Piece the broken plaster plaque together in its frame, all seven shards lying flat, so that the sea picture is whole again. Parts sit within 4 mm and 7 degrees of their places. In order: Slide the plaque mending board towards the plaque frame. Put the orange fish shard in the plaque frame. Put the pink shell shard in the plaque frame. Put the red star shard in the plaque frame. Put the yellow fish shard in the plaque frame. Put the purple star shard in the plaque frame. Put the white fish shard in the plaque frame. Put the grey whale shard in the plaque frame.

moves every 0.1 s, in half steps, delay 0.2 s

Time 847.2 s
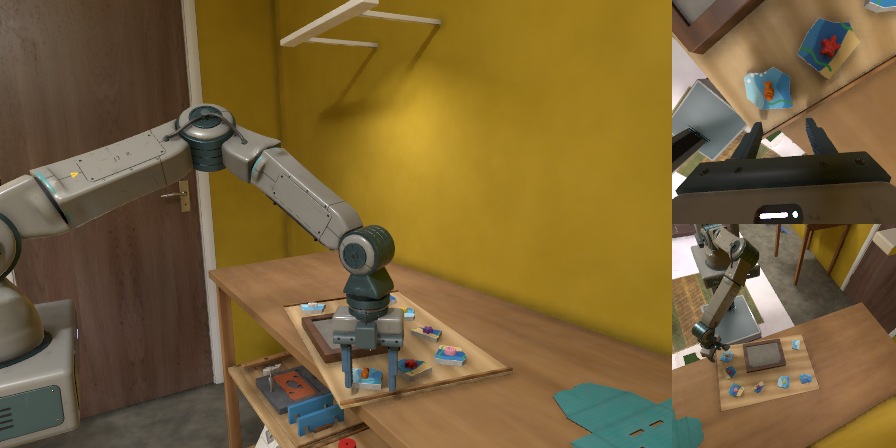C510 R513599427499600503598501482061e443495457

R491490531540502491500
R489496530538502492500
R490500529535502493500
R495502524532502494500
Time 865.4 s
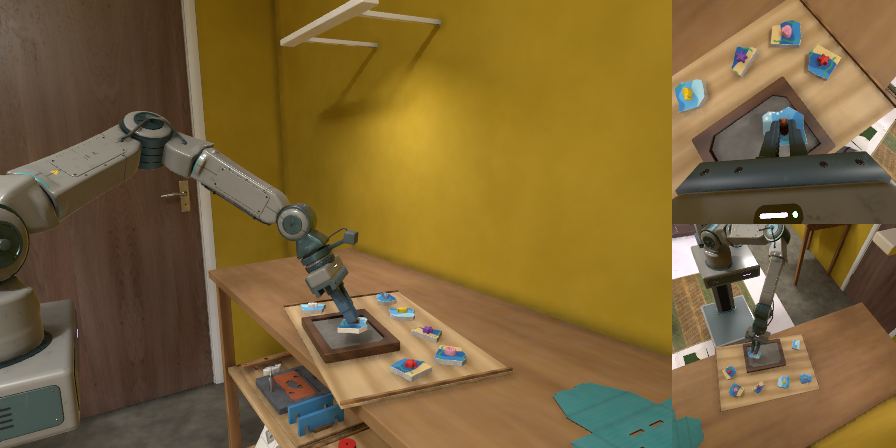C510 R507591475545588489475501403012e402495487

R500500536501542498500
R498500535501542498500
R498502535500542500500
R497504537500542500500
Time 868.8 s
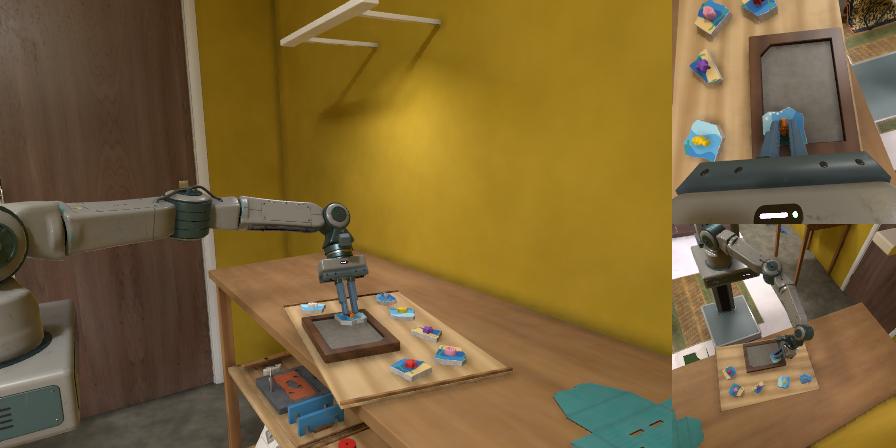C510 R505598503516588456405501468012e420533486

R496500498
R496498498
R496492498
R497482496
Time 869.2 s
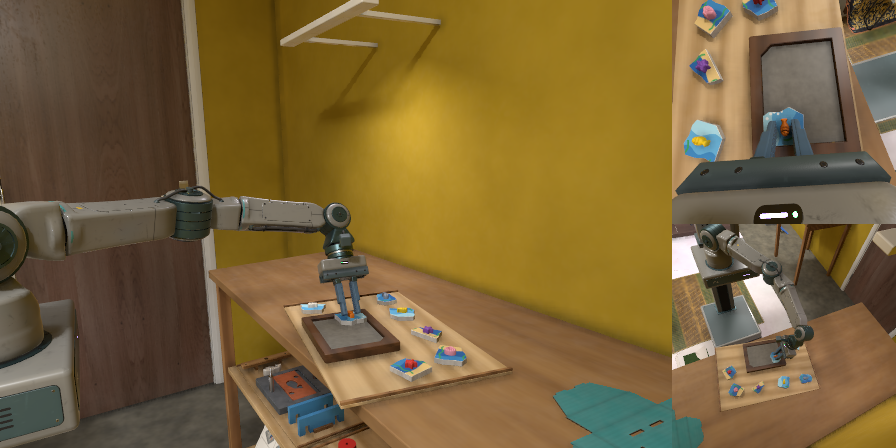C510 R505598503516588456405501468021e421533486

R505470489500496500500
R517464480500492500515
R540474462498484499500
R562490444498478499500
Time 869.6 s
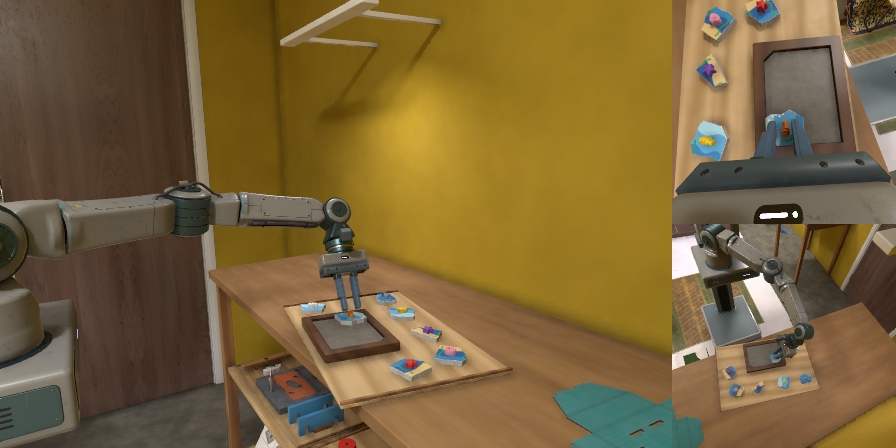C510 R506594502516588456406501466021e420532486

R575500432498472499500
R576498429498472499500
R574498430496470498500
R575500426497470496500
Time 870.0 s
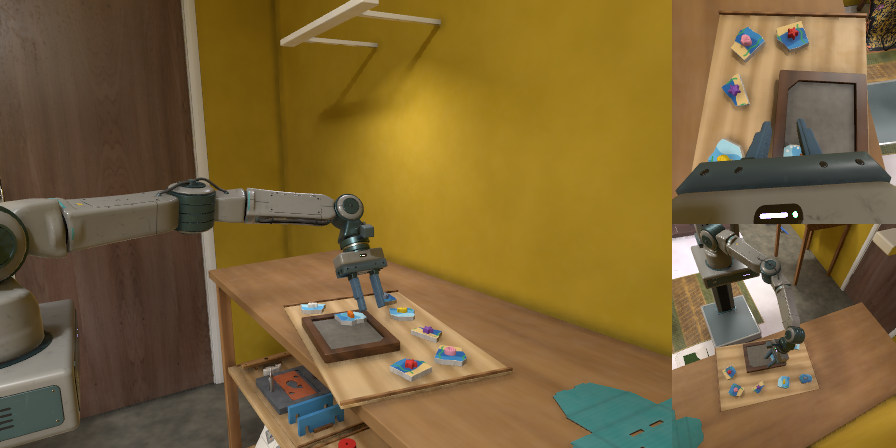C510 R517591492522588458411501454036e423529484

R575502426497470496500
R574500430497472496500
R572500429499472497500
R569502430499472497500
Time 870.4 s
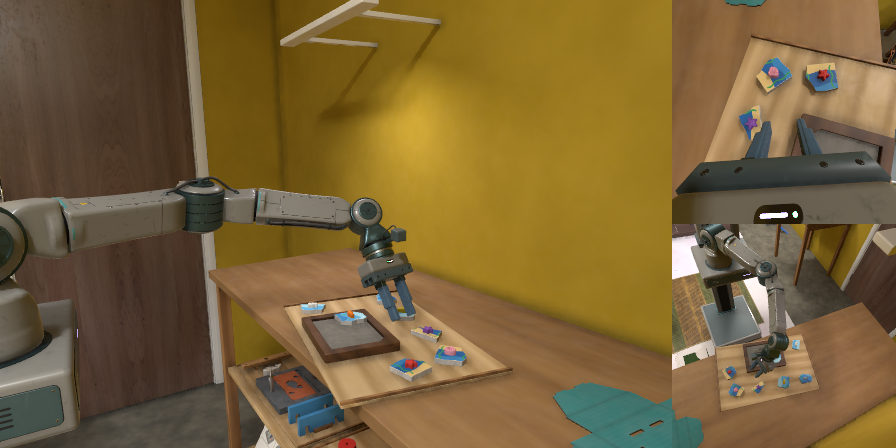C510 R534591476533587462424500435036e429528480

R561506437499474497500
R550514449498480499500
R531516469498488499500
R513514484499494497500
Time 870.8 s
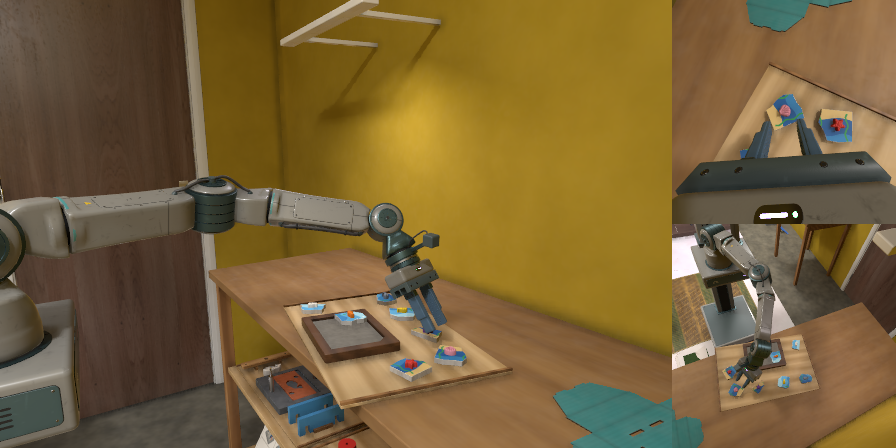C510 R548592463540586468437500422036e437527473

R501508494
hold
hold
hold
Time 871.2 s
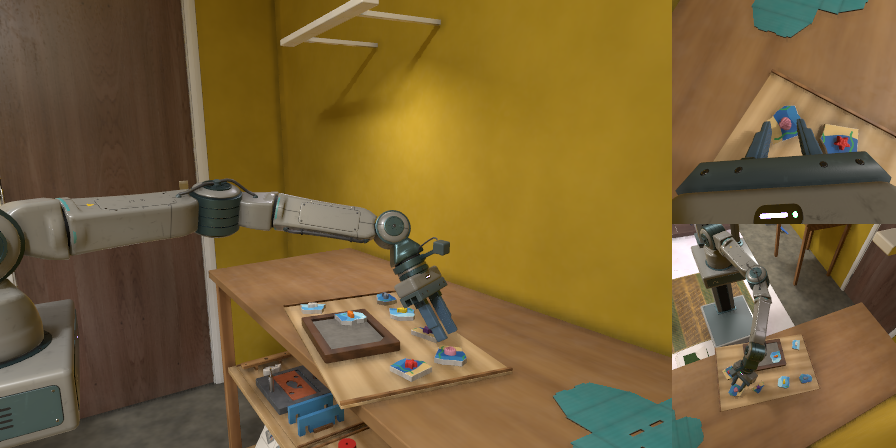C510 R551594460542585469440500420036e440529470

hold
R502506496
R505514491502498501500
R505524489
R504526493
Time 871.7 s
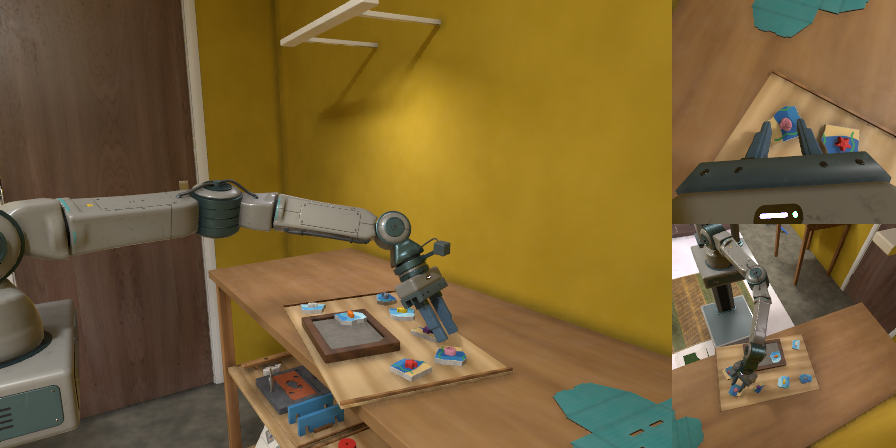C510 R552595459542585469440500420036e440529470

R500526496
R500520496
R500512496
R499506497
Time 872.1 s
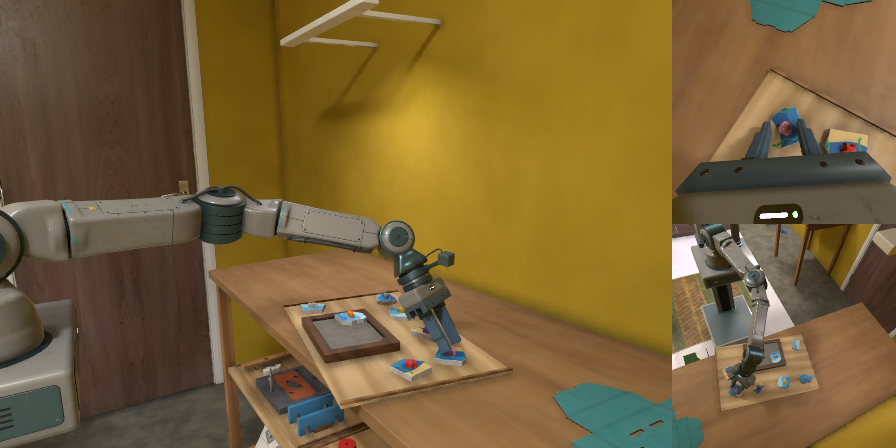C510 R553600458542586470441501419036e442532468

hold
R496500498500500500464
hold
R498500499
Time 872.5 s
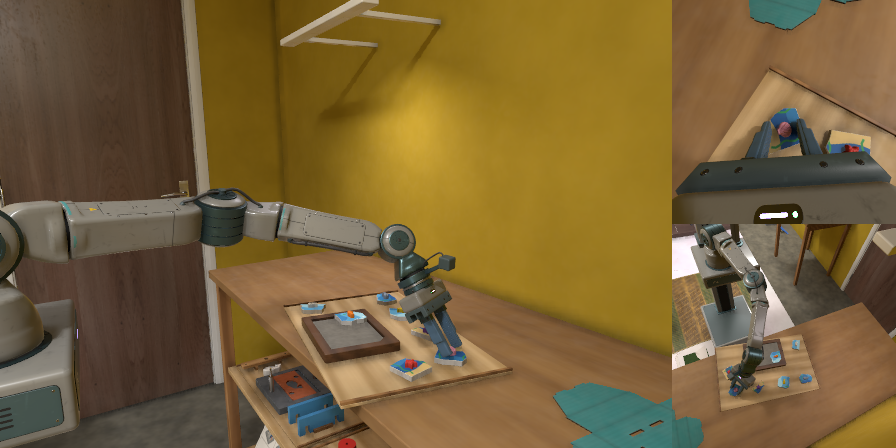C510 R553601458542586470441501419036e442533468

hold
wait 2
R496488498
R496472500500498500500
R487454503500488500500
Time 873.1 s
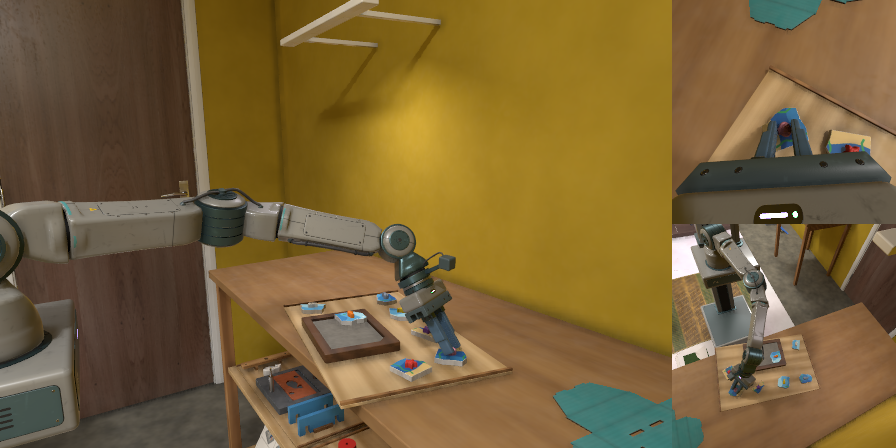C510 R553601458542586470441501419019e442533468

R480448503500478500500
R472458506500468500500
R470474507500462500500
R467492508500460500500
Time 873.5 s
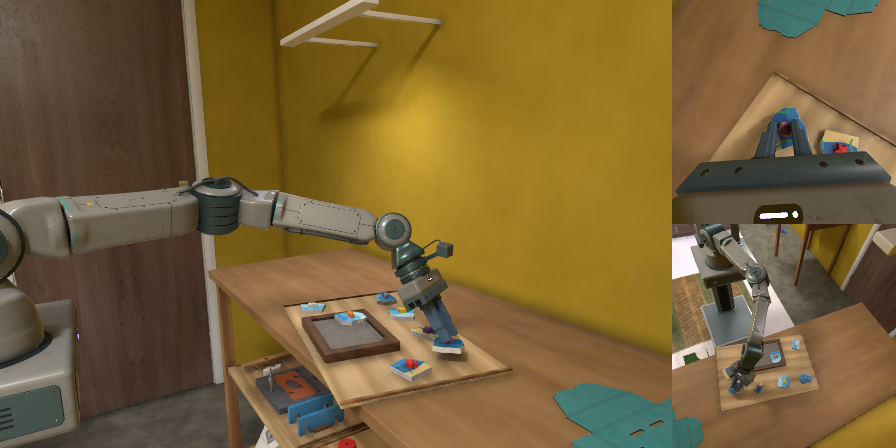C510 R552594458544586473447501415019e439526471

R465496507500460500500e479430503
R462500505500458500500
R462498508500458500500
R463500506500458500500
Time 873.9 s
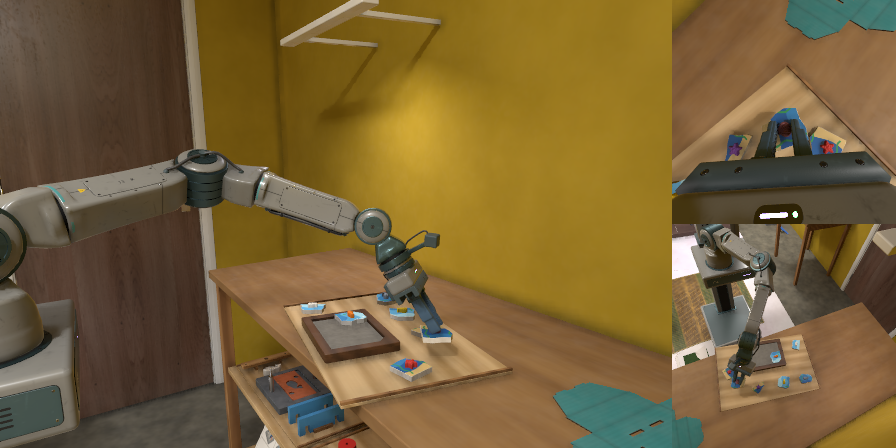C510 R547591460549586484469501405019e432512475

R465500507500458500500
R464502504499458502500
R463500506499458502500
R464502509500458500500
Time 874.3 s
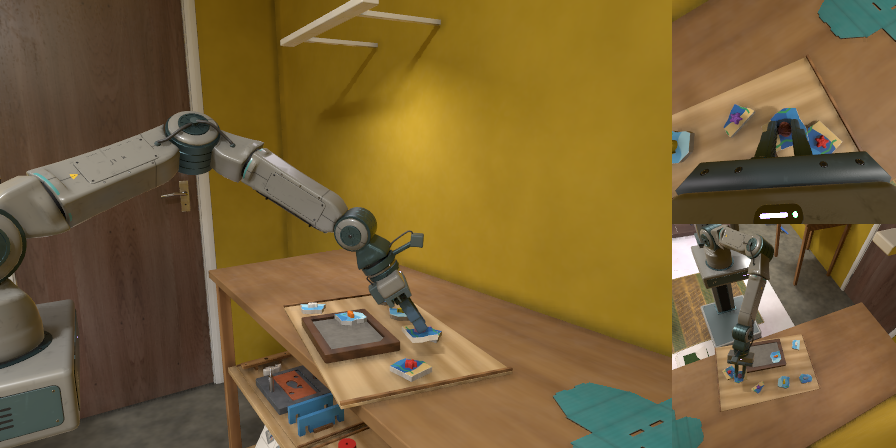C510 R539590462552586501501501400019e431495469

R464502509500458500500
R464502509500458500500
R461500510502458501500
R461500510502458501500
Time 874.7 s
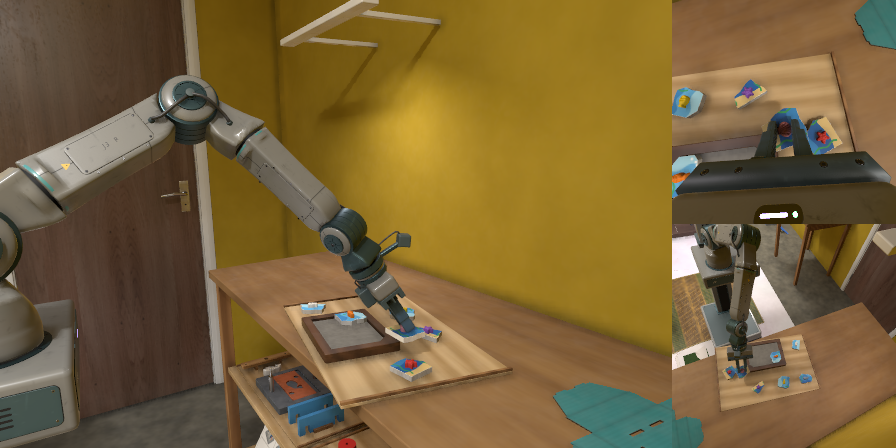C510 R533591464549586515529500404019e435482456

R462500508500456500500
R461502510500456500500
R462500508500458500500
R462502508500458500500
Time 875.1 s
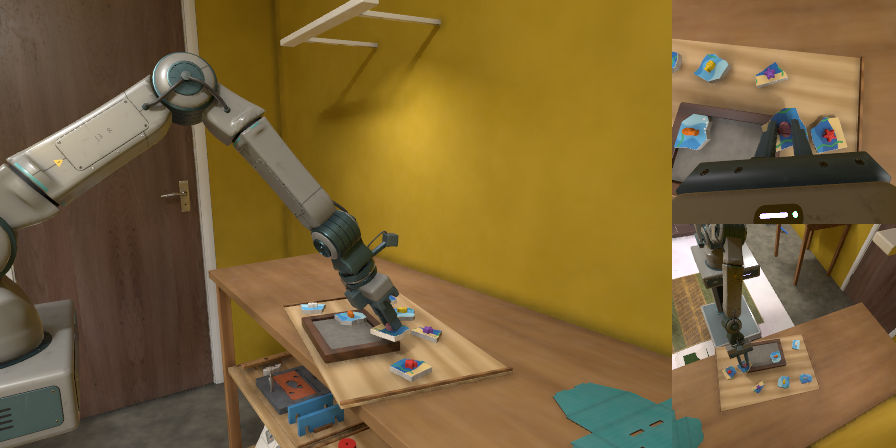C510 R527590466544586527552500415019e438475445

R464500509500458500500
R465500507500458500500
R465500507500458500500
R465500507502458501500
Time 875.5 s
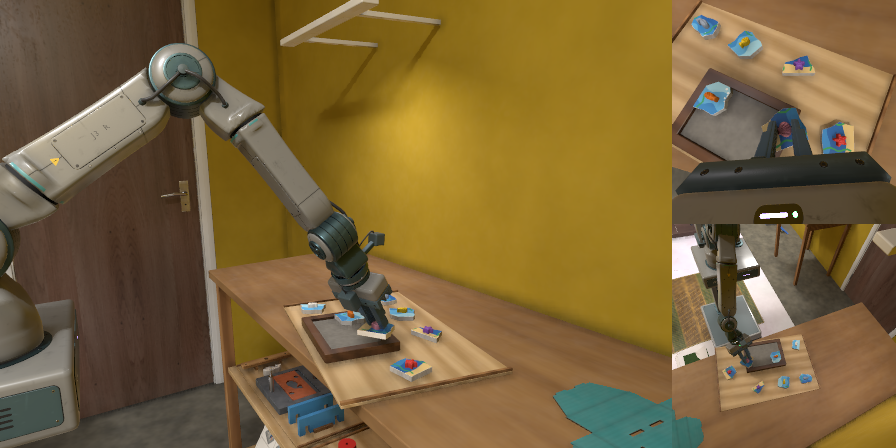C510 R519590468533586540578500437019e439473440

R465500507501460503500
R465500507499460502500
R464502509500458500500
R466502510500458500500
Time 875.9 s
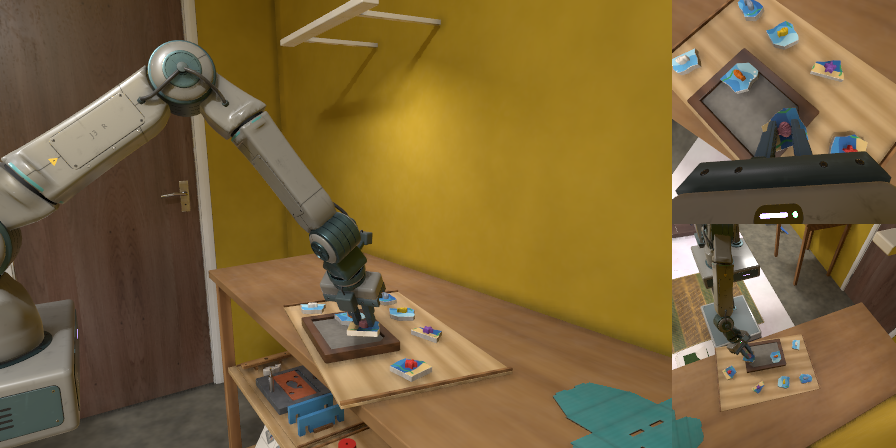C510 R513590470519586548592501462019e440473437

R468504506500460500500
R470508507500464500500
R475516505500468500500
R483518503500480500500
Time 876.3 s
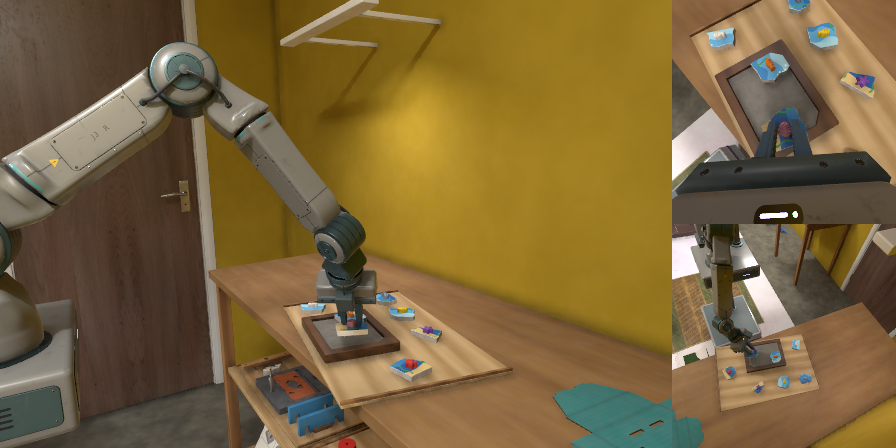C510 R506590473505586551599500490019e442474437

R490518502502490501500
hold
R498504499
hold
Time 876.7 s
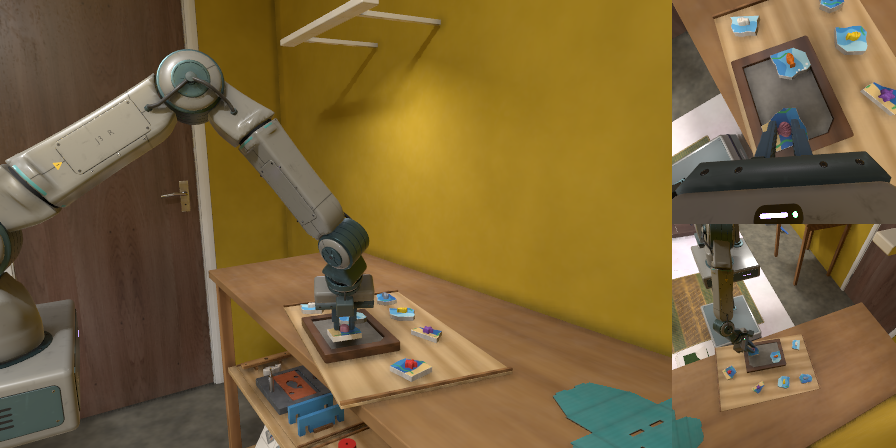C510 R503593474497586551600501505019e444477437

hold
R496502498502500496500
R496502496505500494500
R496506496
R496512498504500497500
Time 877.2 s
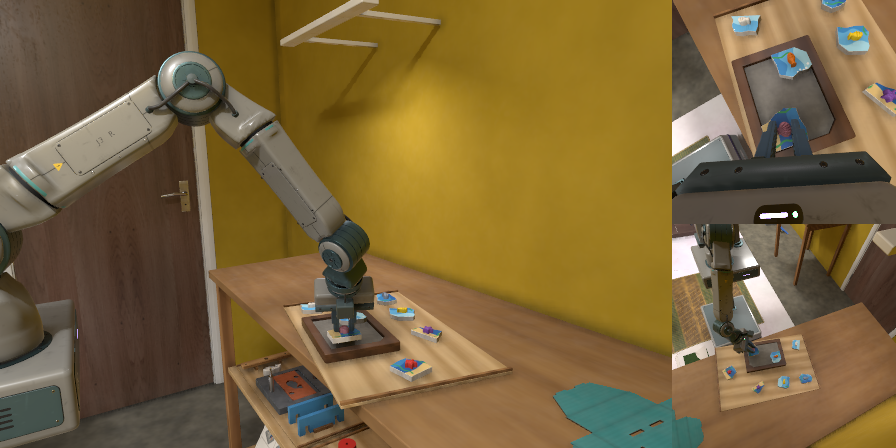C510 R503594474497586552600500506019e444477436

R497516501
R496514498
R496508494
R495506493
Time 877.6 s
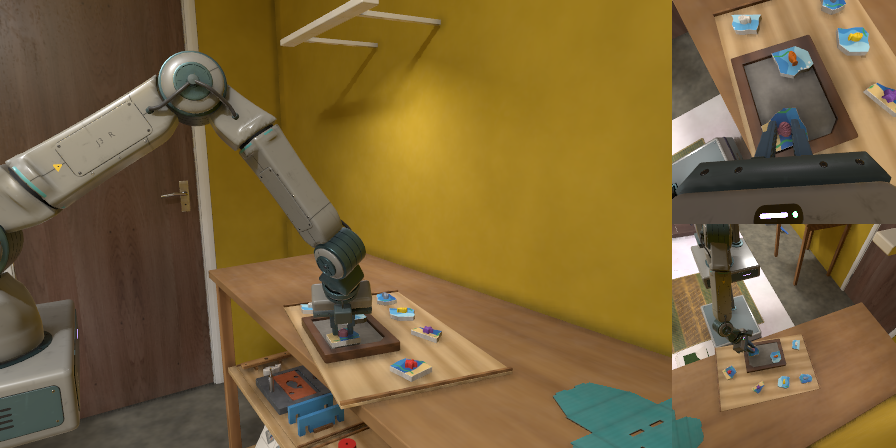C510 R502596474499584554600498506019e445477434

R496506496e502508510
R495508497
hold
hold
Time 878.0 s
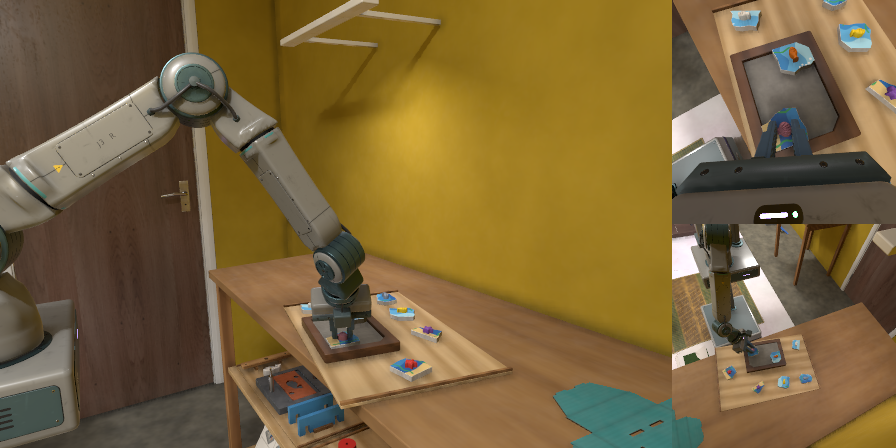C510 R502597473499584554600497506019e446478434

R496504498499500502514
R496504498499500502509
hold
hold
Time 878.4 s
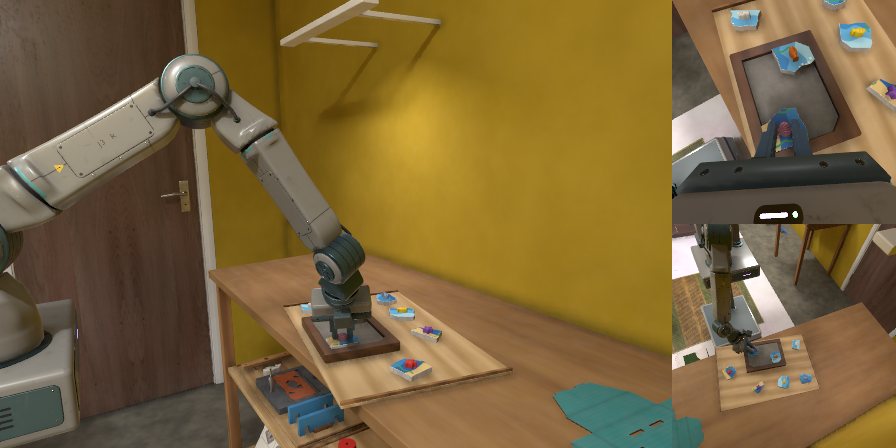C510 R502597473499584554600498506020e445478435

hold
hold
hold
R499492497
R505480491
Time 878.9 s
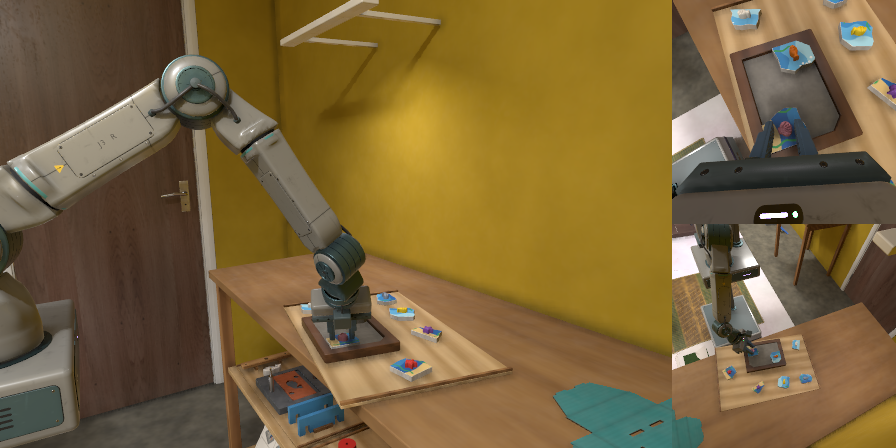C510 R502598473498584554600498506028e446479435

R528468471
R555466449498500499508
R575474432497500501500
R580488426
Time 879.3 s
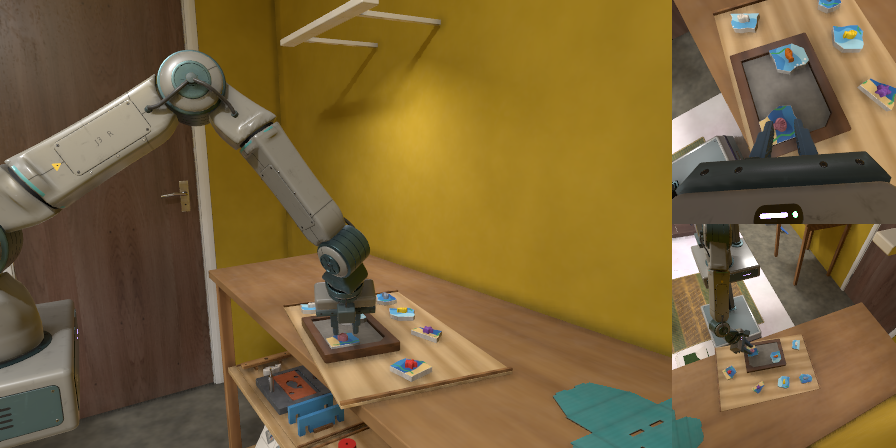C510 R504594471498584554600498506029e445477434

R584500423499500502500
R583504425499500502500
R575510435
R564516449499502502500
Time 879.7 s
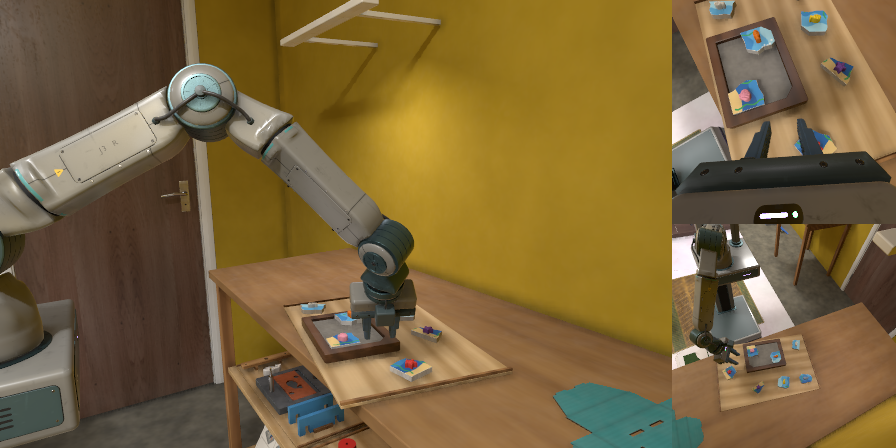C510 R522591455497585552600499506037e451483428

R539518468
R516516486
R502510496
hold
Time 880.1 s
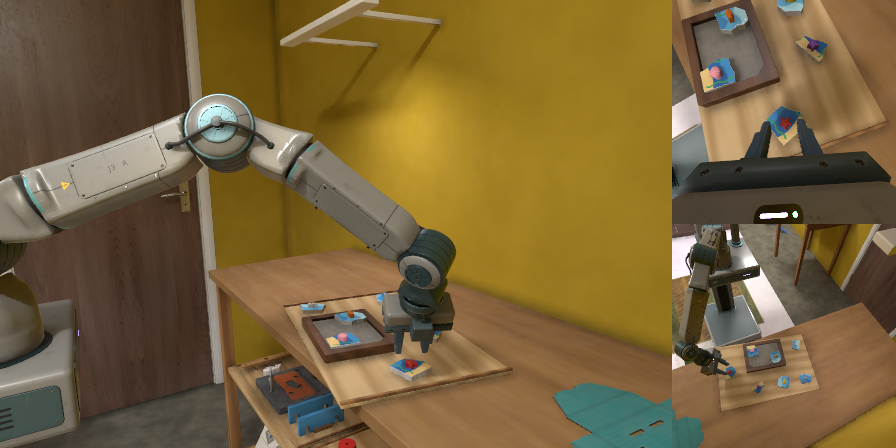C510 R533594446496585552600501506037e458495422

hold
hold
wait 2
R497508505
R495516513498498499500
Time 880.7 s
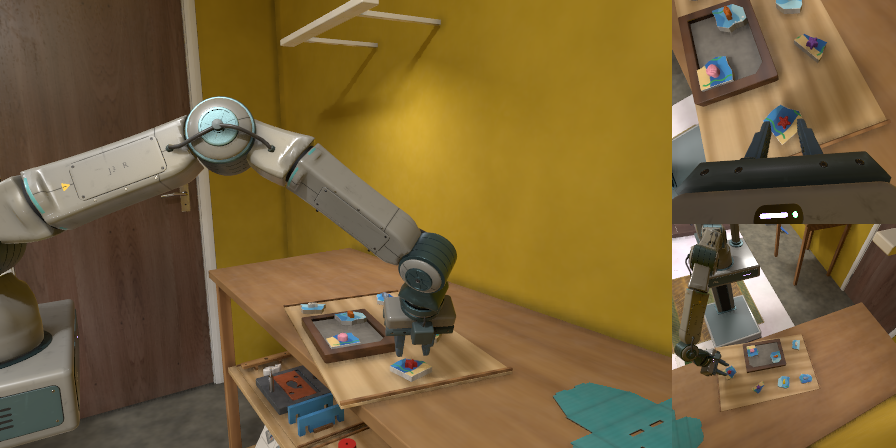C510 R533595446497585552600501505037e459496422

R495524515
R495526511
R496524504
R496520503
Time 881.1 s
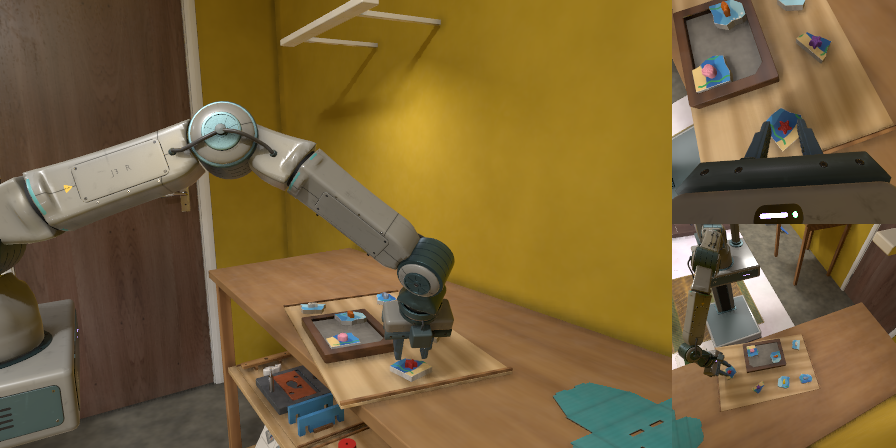C510 R533598448496586551600500506037e459498423

R498512499
R499506497
hold
hold
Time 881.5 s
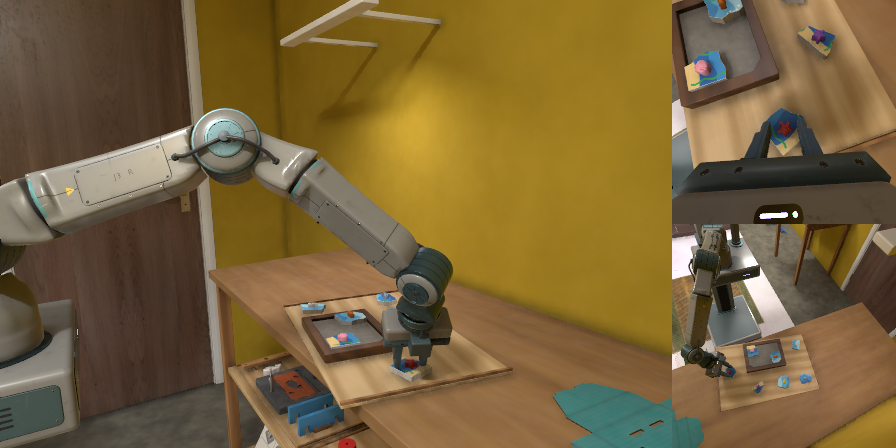C510 R533601449496586551600500506037e460500424

R498500499501500498463
hold
hold
hold
hold
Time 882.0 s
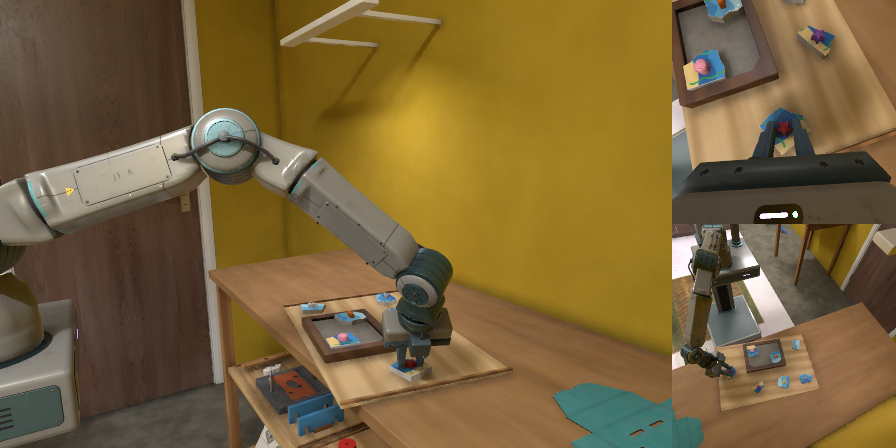C510 R533601448497586552600500506021e460500423

hold
R497488501
R495472502500504500500
R491452509500512500500
R487444518500520500500
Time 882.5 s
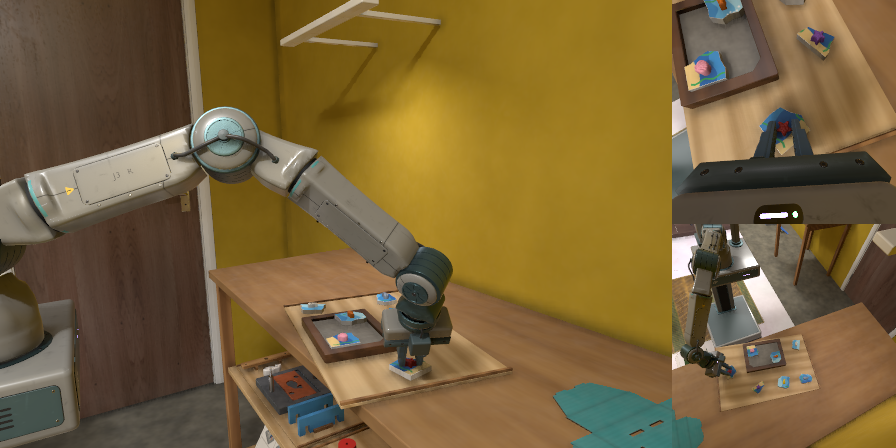C510 R533600449497586552600500506021e460499423

R478450529500530500500
R469468534500536500500
R466486537500540500500
R467496535500540500500
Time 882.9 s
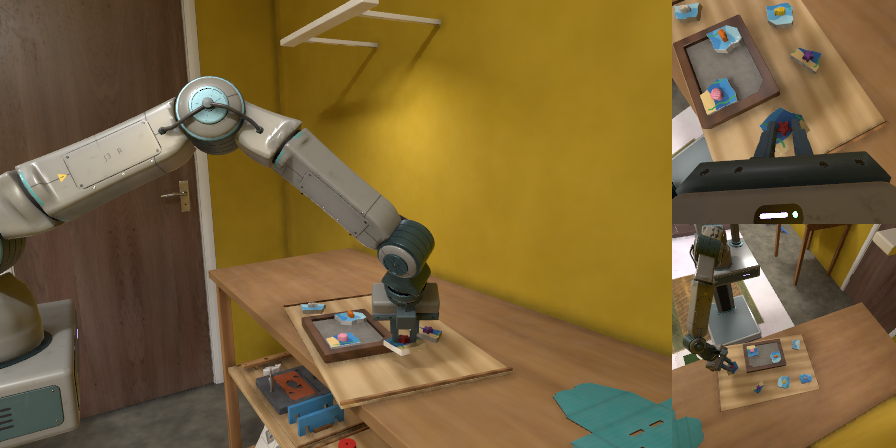C510 R530590453506586551599500489021e454488427

R468500533500542500500
R469500534500542500500
R471500535500540500500
R472500537500540500500
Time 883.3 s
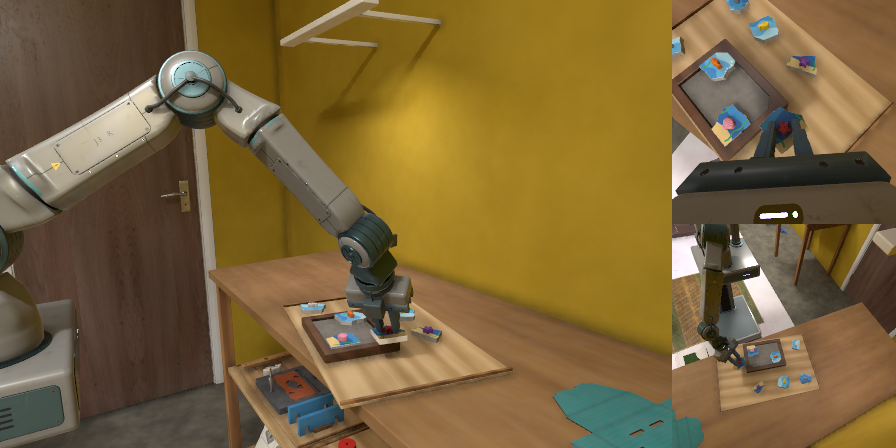C510 R524589460520586548592500462021e446478432

R470500537500540500500
R468498537500542500500
R467500535500542500500
R469500536500540500500
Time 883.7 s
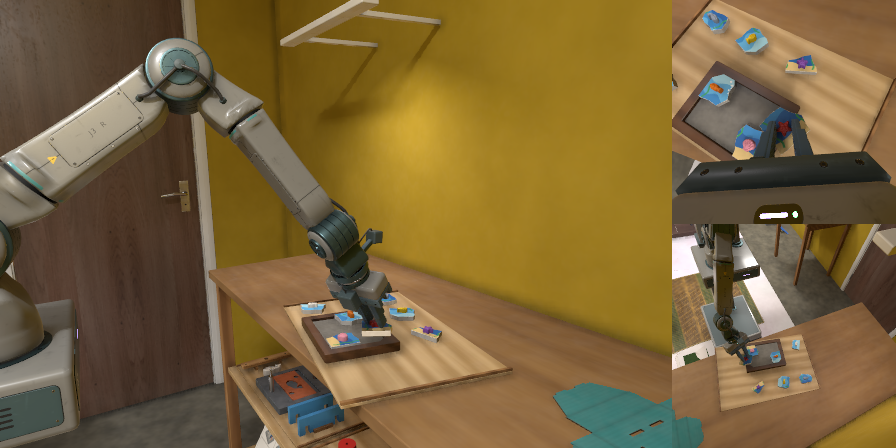C510 R518589467532586540578500437021e439472438

R467504535500540500500
R468504537500540500500
R468504537498540499500
R469504536498540499500
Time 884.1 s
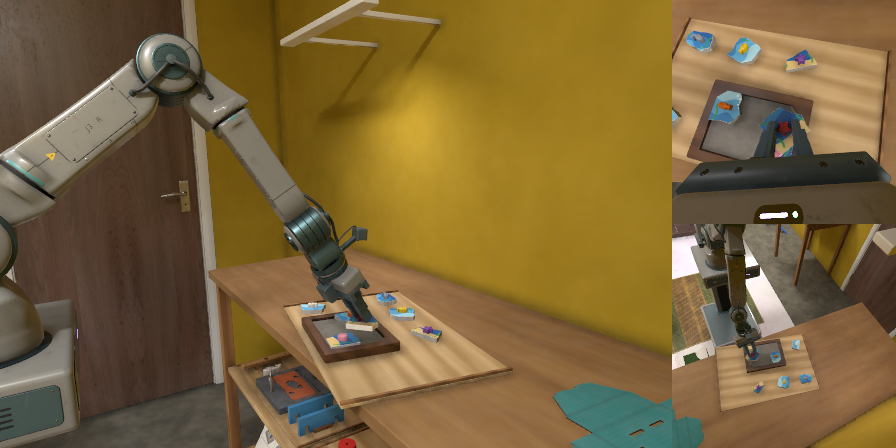C510 R512589474542586529556500417021e432468444

R469504536500542500500
R468502537500542500500
R469502536500540500500
R468502533500540500500
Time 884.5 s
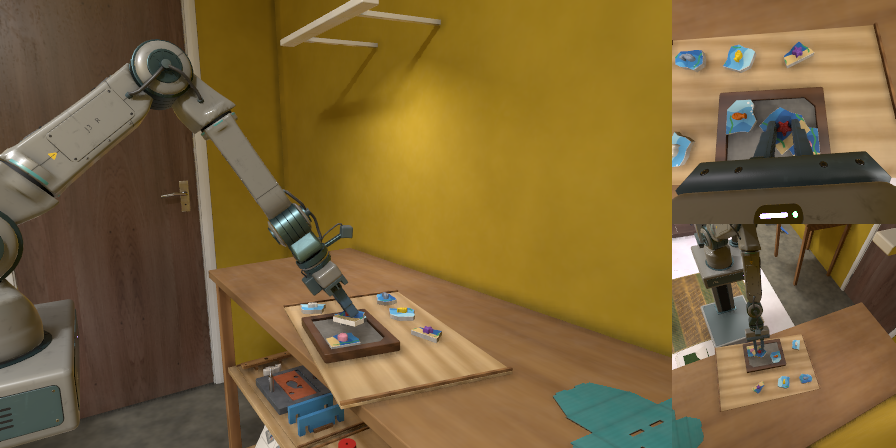C510 R506589482549586516531500405021e425468454

R469502531500540500500
R469502531500542500500
R467502535500542500500
R467506535500540500500
